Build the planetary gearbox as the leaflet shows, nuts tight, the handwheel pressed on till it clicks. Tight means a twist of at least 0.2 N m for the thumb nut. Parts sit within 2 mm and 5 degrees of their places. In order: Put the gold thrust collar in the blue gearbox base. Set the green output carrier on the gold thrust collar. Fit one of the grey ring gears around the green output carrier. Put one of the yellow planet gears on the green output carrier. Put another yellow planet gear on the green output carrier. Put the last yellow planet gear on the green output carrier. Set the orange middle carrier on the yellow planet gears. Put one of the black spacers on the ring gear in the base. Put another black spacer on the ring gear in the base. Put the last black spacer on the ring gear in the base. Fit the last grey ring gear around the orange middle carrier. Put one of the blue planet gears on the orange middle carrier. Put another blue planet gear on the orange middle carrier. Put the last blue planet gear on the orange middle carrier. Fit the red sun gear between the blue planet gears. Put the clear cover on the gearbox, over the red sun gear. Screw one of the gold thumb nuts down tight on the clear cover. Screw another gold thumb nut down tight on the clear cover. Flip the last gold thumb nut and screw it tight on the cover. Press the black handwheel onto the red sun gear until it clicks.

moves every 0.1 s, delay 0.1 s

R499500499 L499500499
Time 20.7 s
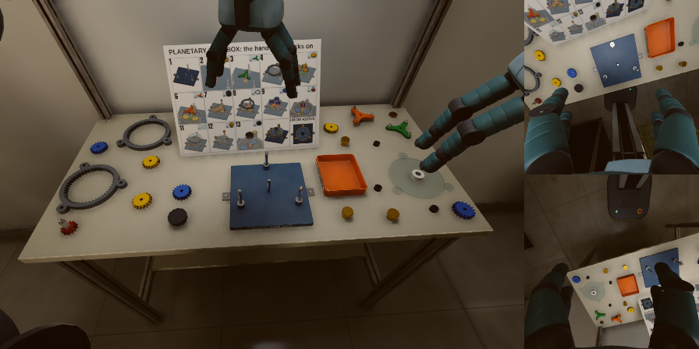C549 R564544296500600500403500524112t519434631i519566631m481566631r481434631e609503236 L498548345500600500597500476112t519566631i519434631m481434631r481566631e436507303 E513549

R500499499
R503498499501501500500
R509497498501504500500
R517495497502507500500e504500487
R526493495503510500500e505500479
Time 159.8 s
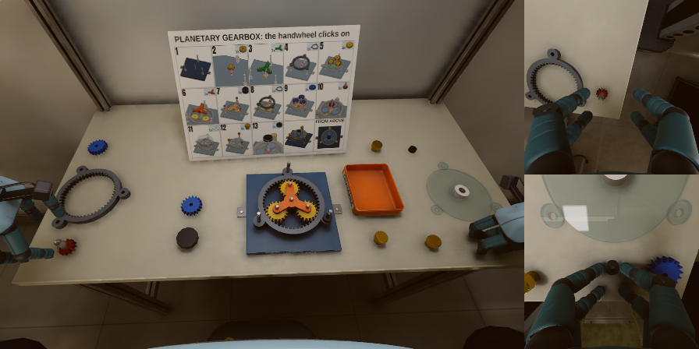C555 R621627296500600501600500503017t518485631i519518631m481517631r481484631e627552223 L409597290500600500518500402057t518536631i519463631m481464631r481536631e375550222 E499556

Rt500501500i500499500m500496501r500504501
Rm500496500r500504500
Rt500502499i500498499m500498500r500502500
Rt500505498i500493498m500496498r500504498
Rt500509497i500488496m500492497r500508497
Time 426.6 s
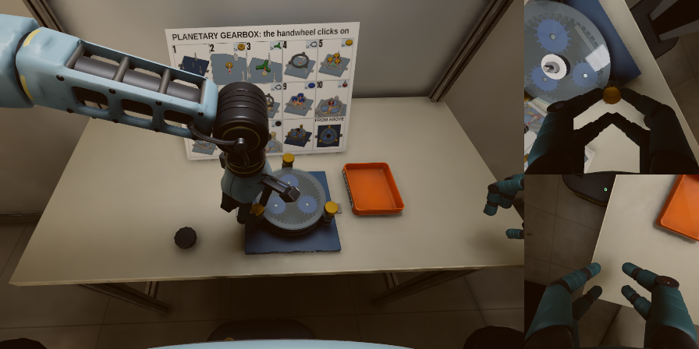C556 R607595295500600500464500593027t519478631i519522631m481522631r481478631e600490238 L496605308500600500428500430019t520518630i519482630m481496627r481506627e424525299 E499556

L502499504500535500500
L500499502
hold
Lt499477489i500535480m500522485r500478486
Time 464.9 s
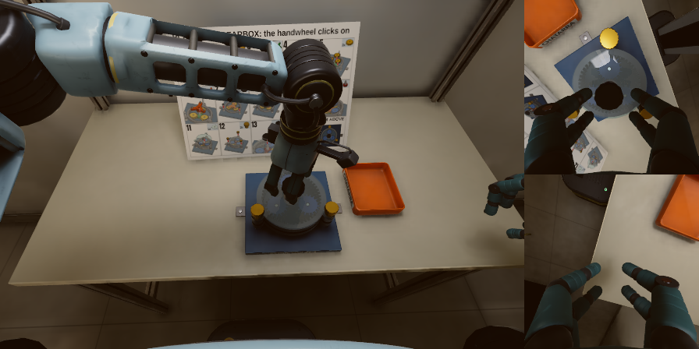C556 R607595295500600500464500593027t519478631i519522631m481522631r481478631e600490237 L514595315500600500453500412050t519533631i519467631m481466631r481533631e439526301 E499556

L429490482500487500500
L424494481499485501500
L424496481499484501500
L424497480499484501500
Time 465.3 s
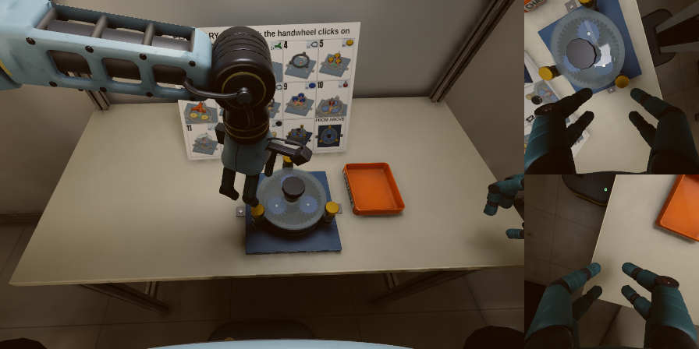C556 R608595295500600500464500593027t519478631i519522631m481522631r481478631e601490238 L494591310501600501463501407050t519533631i519467631m481466631r481533631e419522296 E499556

L424498480499484501500e433505455
L423498479499484501500
L423499480499484501500
L423499480499484502500
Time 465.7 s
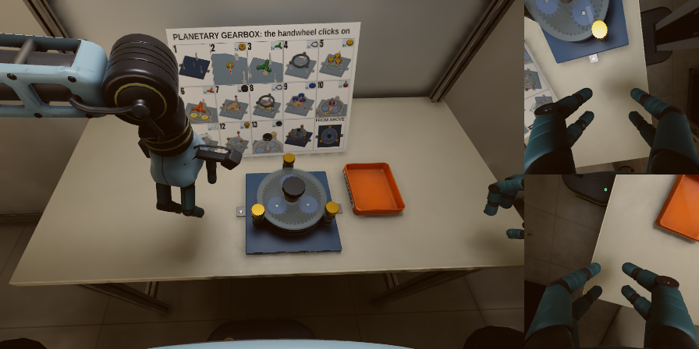C556 R608595295500600500464500593027t519478631i519522631m481522631r481478631e601490238 L470590305501600501480501402050t519533631i519467631m481466631r481533631e396523282 E499556

L424500480499484502500
L424501480499484502500
L425502480499484501500
L425503480499484501500
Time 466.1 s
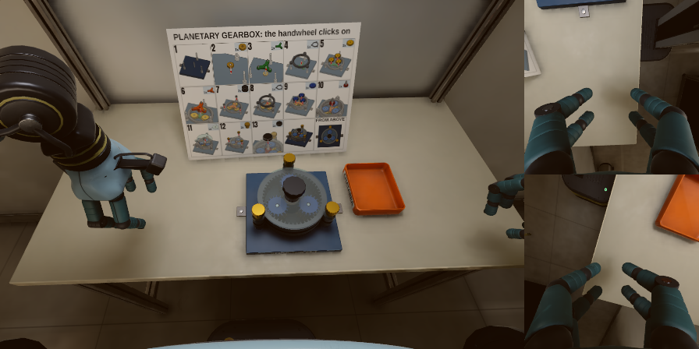C556 R608595295500600500464500593027t519478631i519522631m481522631r481478631e601490238 L445590299501600501498501400050t519533631i519467631m481466631r481533631e379533260 E499556

L425503480499484501500
L428505480499486502500e499545433
L436507482499490502500
L448510485
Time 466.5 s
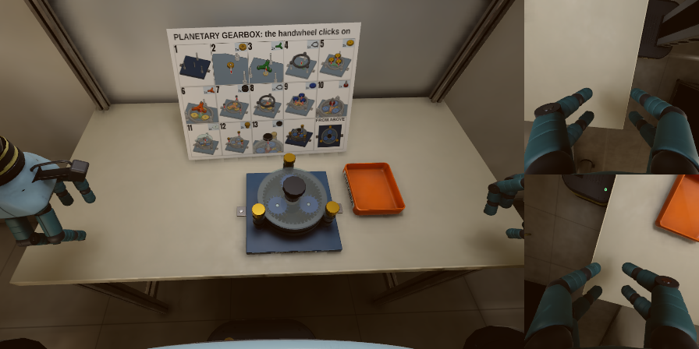C556 R608595296500600500464500593027t519478631i519522631m481522631r481478631e601490238 L421590294502600501515500401050t519533631i519467631m481466631r481533631e373548234 E499556

L466512490
L482513494
L494510497
hold
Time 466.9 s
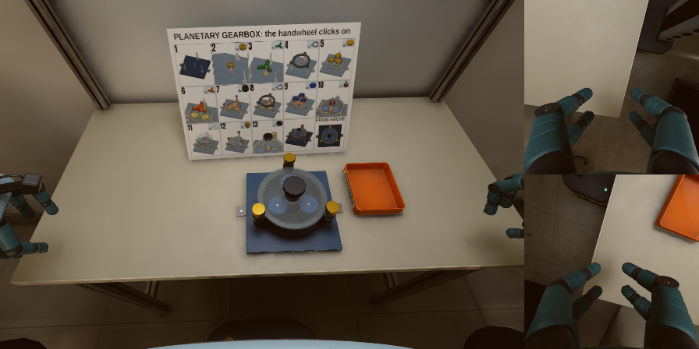C556 R608595296501600500464500593027t519478631i519522631m481522631r481478631e601490238 L408594290501600500519500402050t519533631i519467631m481466631r481533631e376556223 E499556

L500502499
hold
hold
hold
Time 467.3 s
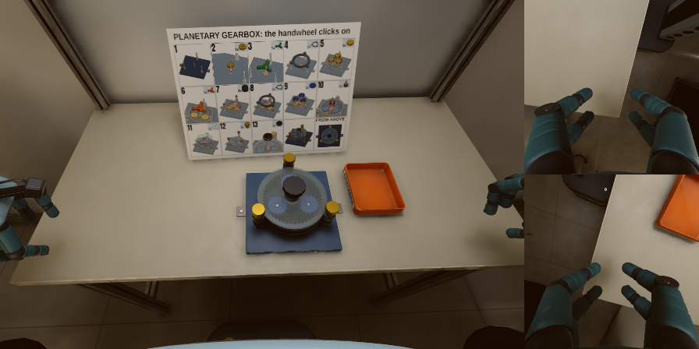C556 R608595296501600500464500593027t519478631i519522631m481522631r481478631e601490238 L407595290500600500519500402050t519533631i519467631m481466631r481533631e375556222 E499556

hold
hold
hold
hold
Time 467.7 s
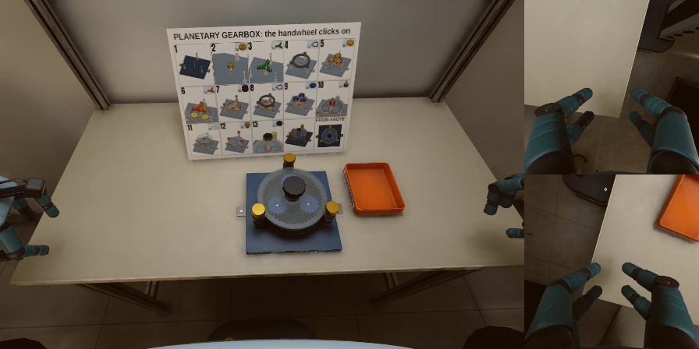C556 R608595296501600500464500593027t519478631i519522631m481522631r481478631e601490238 L407595290500600500519500402050t519533631i519467631m481466631r481533631e375556222 E499556

hold
hold
hold
hold
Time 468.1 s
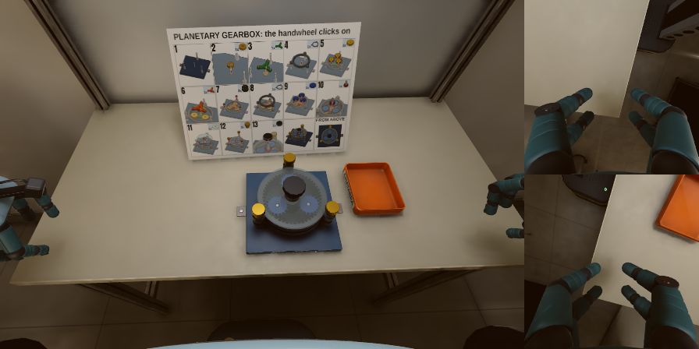C556 R608595296501600500464500593027t519478631i519522631m481522631r481478631e601490238 L407595290500600500519500402050t519533631i519467631m481466631r481533631e375556222 E499556

done
